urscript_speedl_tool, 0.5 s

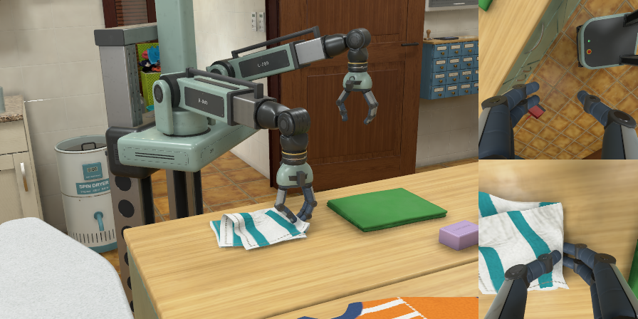R 115 535 1205, 0 100 0, 95 0 31, 0, tips 0 -4 141, 12 13 145, -12 11 145. L 355 390 1638, 0 100 0, -83 0 56, 58, tips 0 38 146, 12 -37 147, -12 -37 147. Camera 1404, -1 30 95, 100 4 0

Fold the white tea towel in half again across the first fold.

speedl(in_tool([-0.001, 0.004, -0.005, 0.00, 0.00, 0.00]), a=5) # right
rq_move(237) # right
set_thumb([0.000, -0.076, 0.029]) # right
set_index([0.000, 0.060, 0.016]) # right
set_middle([0.000, 0.066, 0.020]) # right
speedl(in_tool([0.000, 0.000, 0.000, 0.00, 0.00, 0.00]), a=5) # left
rq_move(136) # left
set_thumb([0.000, 0.000, 0.000]) # left
set_index([0.000, 0.000, 0.000]) # left
set_middle([0.000, 0.000, 0.000]) # left
